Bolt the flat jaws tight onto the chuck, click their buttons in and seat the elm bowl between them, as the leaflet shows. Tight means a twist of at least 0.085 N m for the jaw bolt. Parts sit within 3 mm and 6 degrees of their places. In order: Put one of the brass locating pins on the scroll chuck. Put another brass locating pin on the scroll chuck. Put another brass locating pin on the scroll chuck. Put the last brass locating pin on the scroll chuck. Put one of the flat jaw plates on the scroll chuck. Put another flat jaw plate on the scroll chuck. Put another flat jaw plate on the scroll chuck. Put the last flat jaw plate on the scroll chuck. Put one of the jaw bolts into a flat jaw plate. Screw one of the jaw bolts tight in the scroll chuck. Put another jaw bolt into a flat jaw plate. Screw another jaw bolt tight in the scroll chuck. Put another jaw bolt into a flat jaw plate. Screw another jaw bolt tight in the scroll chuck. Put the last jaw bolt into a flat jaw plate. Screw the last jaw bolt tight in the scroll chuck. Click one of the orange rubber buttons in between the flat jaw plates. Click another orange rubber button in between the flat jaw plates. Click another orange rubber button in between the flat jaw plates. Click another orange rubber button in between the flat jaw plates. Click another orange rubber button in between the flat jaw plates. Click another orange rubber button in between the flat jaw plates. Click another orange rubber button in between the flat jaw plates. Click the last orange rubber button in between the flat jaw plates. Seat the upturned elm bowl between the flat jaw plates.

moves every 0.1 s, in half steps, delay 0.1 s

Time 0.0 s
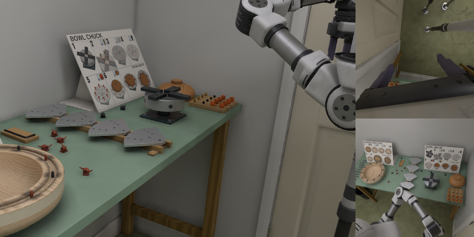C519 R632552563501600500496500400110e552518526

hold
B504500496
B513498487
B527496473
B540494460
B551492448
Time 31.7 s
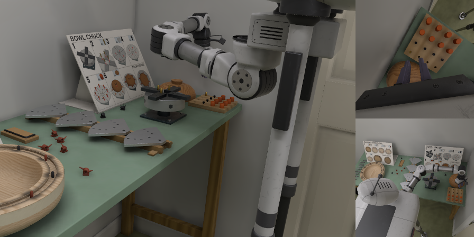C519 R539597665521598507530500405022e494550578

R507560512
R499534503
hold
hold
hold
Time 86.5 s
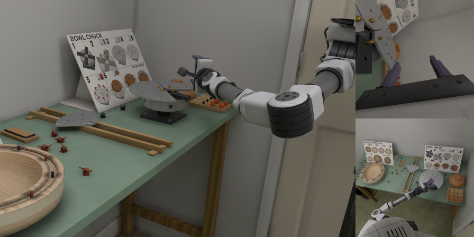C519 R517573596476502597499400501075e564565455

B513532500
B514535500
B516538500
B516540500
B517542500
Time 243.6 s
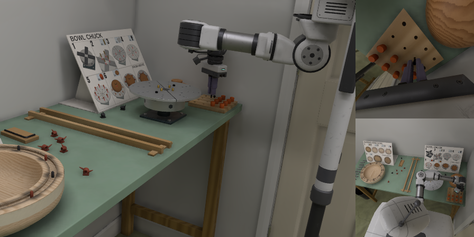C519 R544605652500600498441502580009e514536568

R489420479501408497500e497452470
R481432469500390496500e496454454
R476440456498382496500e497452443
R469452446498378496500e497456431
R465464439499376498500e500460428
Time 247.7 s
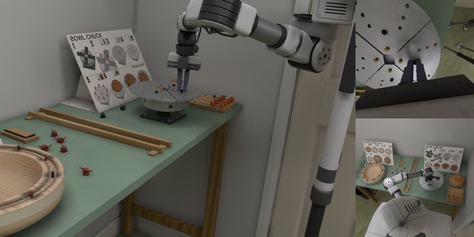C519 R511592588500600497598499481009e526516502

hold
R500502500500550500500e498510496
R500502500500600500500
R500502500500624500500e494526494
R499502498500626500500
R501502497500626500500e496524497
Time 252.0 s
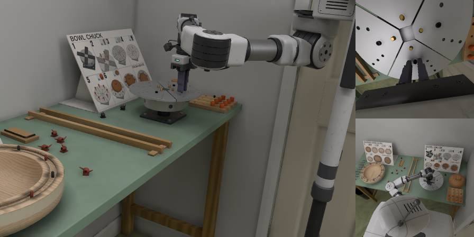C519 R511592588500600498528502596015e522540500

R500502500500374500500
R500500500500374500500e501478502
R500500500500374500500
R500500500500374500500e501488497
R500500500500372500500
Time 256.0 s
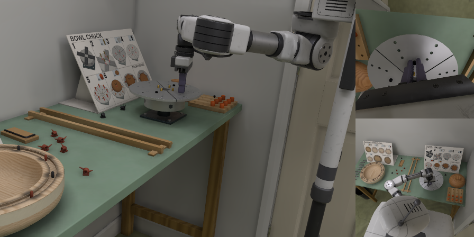C519 R510593588500600498461498408009e523531500

R503500496497626499500
R503500496498626501500e500508500
R503500496500626500500
R502500495497626499500
R502498495497626499500e499510498
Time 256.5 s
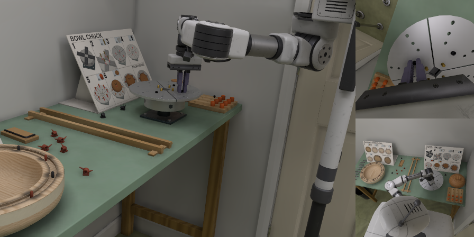C519 R511593589500600498400500494009e523535500

R500498496498626501500
R500498496500626500500e501508497
R500498496498626501500
R500498496498626501500e500504500
R498498496498626501500
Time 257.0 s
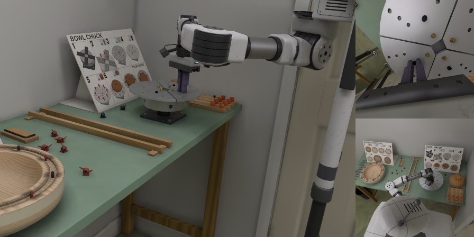C519 R511593588500600498451502587009e522537500

R498498496500626500500e501504497
R498498496500626500500
R498498496498626501500
R498498496498628501500e498508501
R499498498500628500500
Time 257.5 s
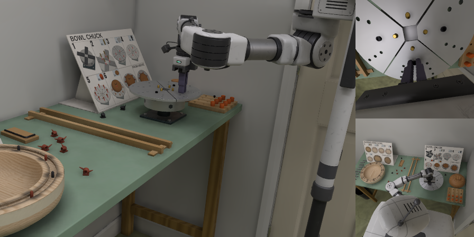C519 R511593588500600497557502582009e522539500

R499498498500626500500e499504498
R499498498500598500500
R499498498500552500500
hold
hold
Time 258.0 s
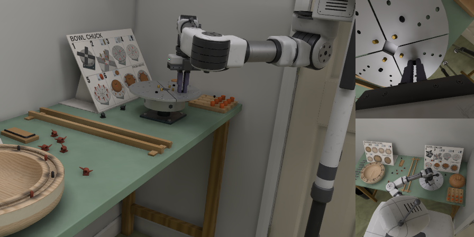C519 R511593588500600497596500528009e522541500

hold
R500498500500500500514
R500498500500500500506
hold
hold
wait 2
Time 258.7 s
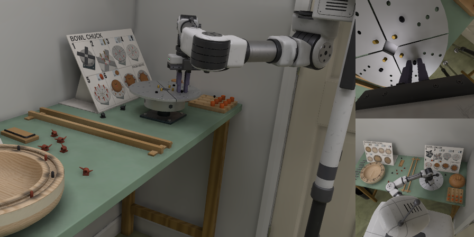C519 R511593588500600497596500528015e522541500

R500500500500474500500e499494498
R500500500500426500500
R500500500500388500500
R500500500500376500500
R500500500500374500500
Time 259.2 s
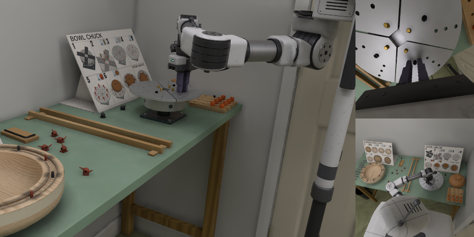C519 R511593588501600497559502581015e522541500

R500500500500374500500
R500500500500374500500
R500500500500374500500
R500500500500372500500e502456499
R500500500500372500500
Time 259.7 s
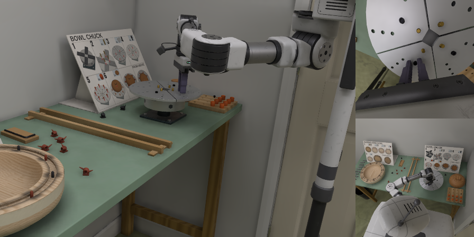C519 R511593588501600498453502588015e522540500

R499500498498374501500e501466502
R502502499500374500500
R500500500500374500500e501484502
R500498500502374499500
R500500500500374500500e501486497
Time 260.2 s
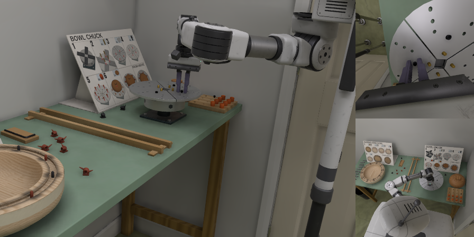C519 R511593588500600497400500496015e523534500

R500500500500372500500
R501500502500374500500e501482502
R501500502500374500500
R500500500500374500500
R500500500500374500500e502484499
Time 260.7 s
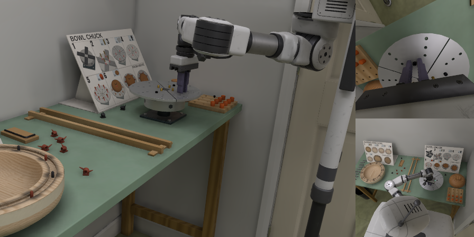C519 R511593588500600497460497409015e523531500

R499500498500374500500
R500498500500372500500e502484499
R500500500502372499500e503484501
R500500500500374500500
R500500500500374500500e503480501
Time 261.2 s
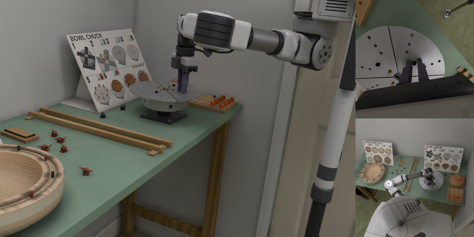C519 R511593588501600497565497424015e523526501

R501500502501374502500
R500500500501400502500
R500500500500448500500
hold
hold
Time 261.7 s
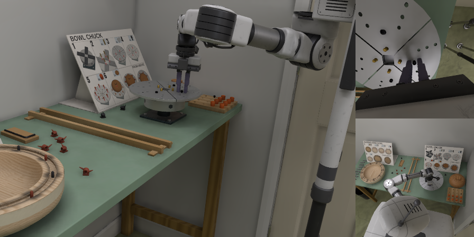C519 R511593588500600497598499482015e524524501

hold
R500500500500500500485
hold
hold
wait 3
R500500500500526500500e501500497
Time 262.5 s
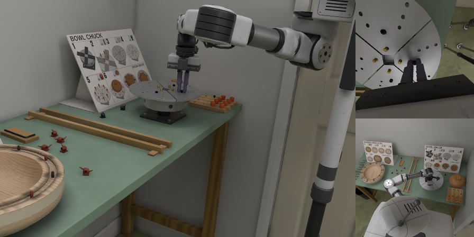C519 R511593588500600497598499481009e524524501

R500500500500574500500
R500500500500612500500e499512498
R502500499500624500500
R502500499500626500500
R502500499499626498500e497518499
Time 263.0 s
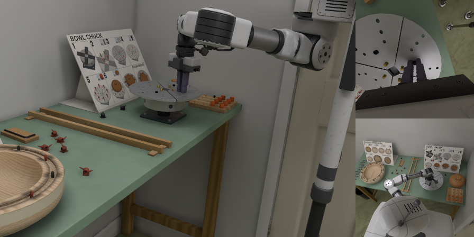C519 R511593588500600497557498418009e523528500

R502500499499626498500
R502500499500626500500e499514498
R501500497500628500500
R501500497498628501500e498512501
R503498496497626499500
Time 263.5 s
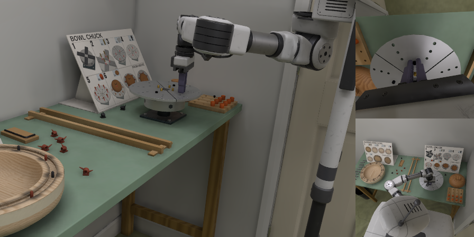C519 R511593588500600498451498413009e523532500

R503498496497626499500e498510501
R503498496499626498500
R501498497500626500500e500508500
R500498496498626501500
R500498496498626501500e500504500
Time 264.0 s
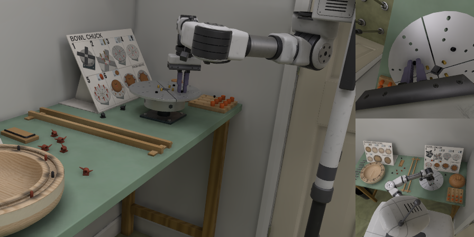C519 R511593589501600498400501505009e522535500

R500498496498626501500
R500498496498626501500e499508503
R500498496498626501500
R500498496500626500500e501504502
R498498496500626500500
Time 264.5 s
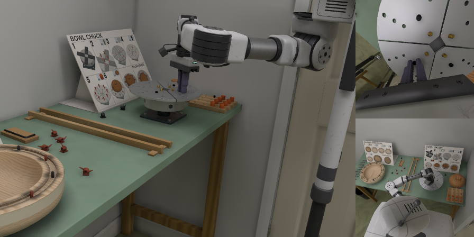C519 R511593588500600497461502592009e522538500

R498498496498628501500e499504498
R498498496498628501500
R499498498500626500500
R499498498500626500500e499508498
R499498498500626500500
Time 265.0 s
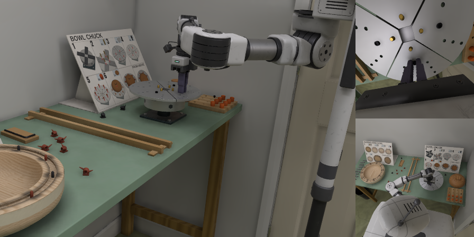C519 R511593588501600497566502575009e522540500

R499498498500600500500
R499498498500552500500
Re499494498
hold
hold
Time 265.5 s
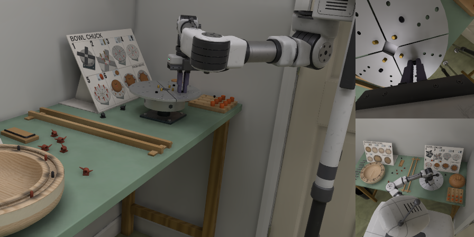C519 R511593588501600498596500528009e522540500

hold
R499498498500500500514
R499498498500500500506
hold
hold
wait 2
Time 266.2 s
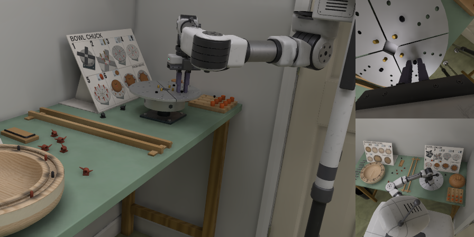C519 R511593588500600498596500528015e522540500

R501500502500472500500
R501500502500426500500e500494500
R500500500500390500500
R500500500500376500500e501490497
R500500500500372500500
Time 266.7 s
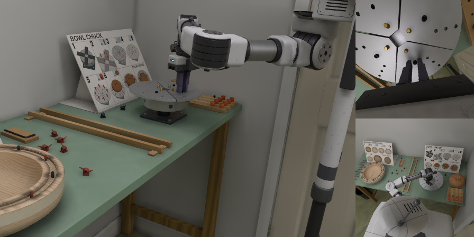C519 R511593588500600498559502581015e522539500

R500500500500372500500
R502502499500374500500e501488502
R500500500500374500500
R500498500500374500500
R500498500500374500500e500488500
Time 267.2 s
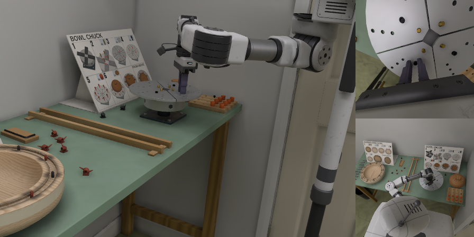C519 R511593588500600498453502588015e523537500

R500500500500374500500
R500500500500374500500e501486497
R500502500500372500500
R500500500500372500500e501484502
R500500500500374500500
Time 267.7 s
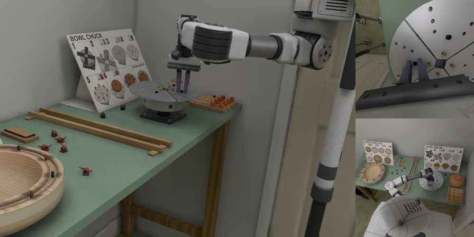C519 R511593588500600497400500496015e523534500

R500500500500374500500e501484502
R500498500500374500500
R500500500500374500500e500488500
R500500500502374499500
R500500500502374499500e503482501
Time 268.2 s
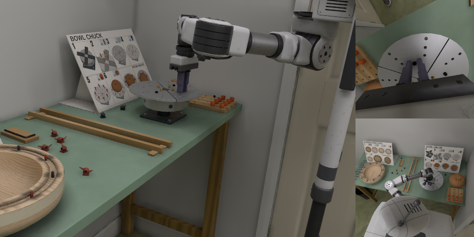C519 R511593588500600497460497409015e523531500

R500502500500372500500
R500500500500372500500
R501500502500374500500e502484499
R500500500500374500500
R500498500500374500500e503480501
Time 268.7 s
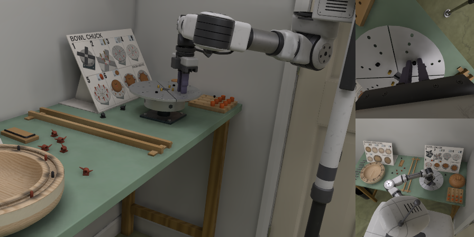C519 R511593588500600497565497424015e523527501

R500500500501374502500
R500500500500400500500e503482501
R500500500500448500500
hold
hold
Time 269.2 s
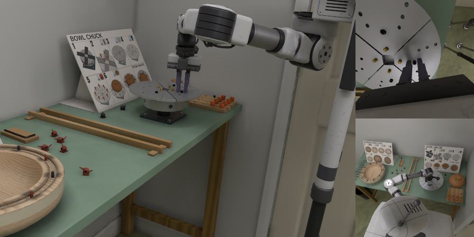C519 R511593588500600497598499481015e524524501

hold
R500500500500500500485
hold
hold
hold
hold
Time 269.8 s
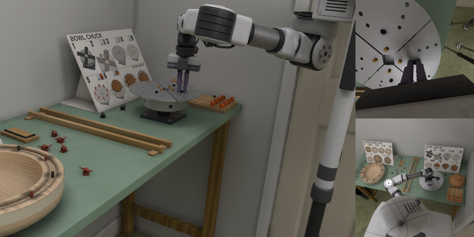C519 R511593588500600497598499481009e524524501

hold
R500500500500526500500
R500500500500574500500
R500500500500612500500e498518496
R502500499500624500500
R502500499500626500500e499514498
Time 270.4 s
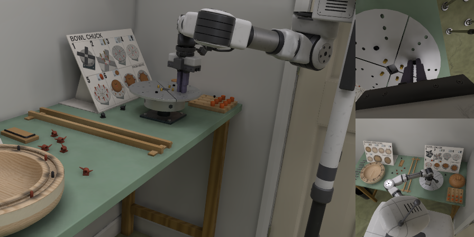C519 R511593588500600497566498425009e523527501

R502500499499626498500
R502500499499626498500e498512501
R502500499499626498500
R502500499500626500500
R503500496498628501500e499514498
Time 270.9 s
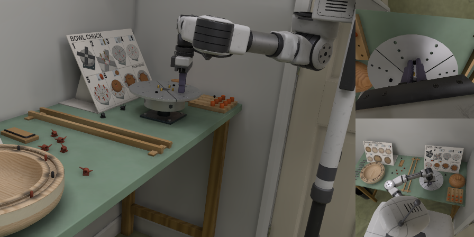C519 R510593588500600498462498408009e523532500

R503500496498628501500
R503500496497626499500e499508498
R503500496497626499500
R501500497497626499500e498508501
R500500496497626499500
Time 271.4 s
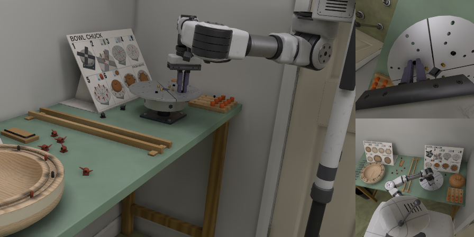C519 R511593589500600498400500495009e522535500

R500500496498626501500e500506500
R500500496500626500500
R500500496500626500500e501508497
R500500496498626501500
R500498496498626501500
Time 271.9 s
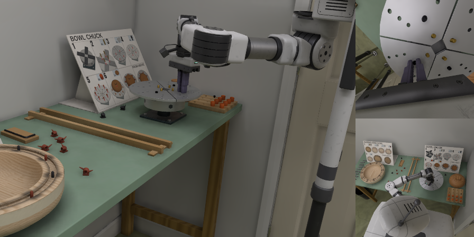C519 R511593588500600498451502587009e522537500

R498498496498626501500e500504500
R498498496498626501500
R498498496498626501500e499504503
R498498496500628500500
R499498498500628500500e501502497
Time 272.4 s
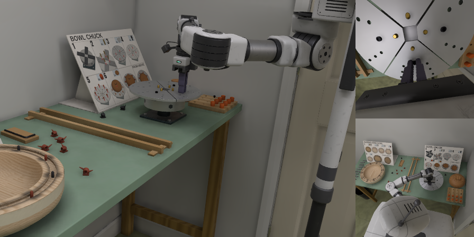C519 R511593588500600497557502582009e522540500

R499498498500626500500
R499498498498598501500
R499498498498552501500
hold
R499498498500502500500
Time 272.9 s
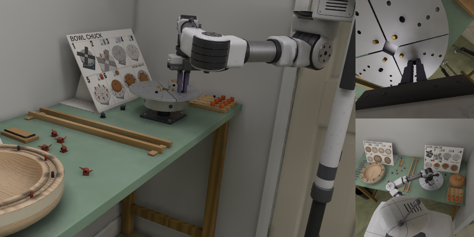C519 R511593588500600497596501528009e522541500

hold
hold
R499498498500500500514
R499498498500500500506
hold
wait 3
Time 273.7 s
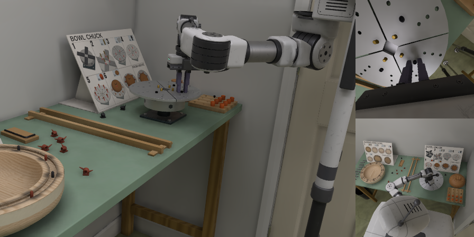C519 R511593588500600497596500527015e522541500

R501500502500472500500e498494501
R500500500500424500500
R500500500500388500500
R500502500500376500500
R500500500500374500500
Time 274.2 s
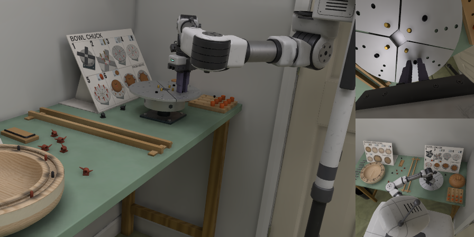C519 R511593588500600497558502581015e522541500

R500500500500374500500
R500500500500374500500
R500500500500374500500
R500500500500374500500
R501500502500372500500e502452499
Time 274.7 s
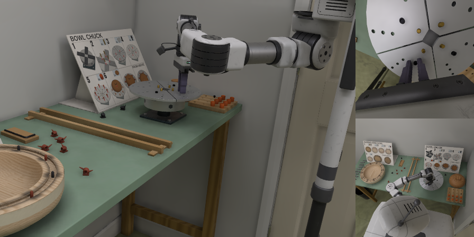C519 R511593588500600497453502588015e522543500

R501500502500372500500
R499498498500374500500e503460501
R500500500500374500500
R499500498500374500500
R503500501500374500500e500490500
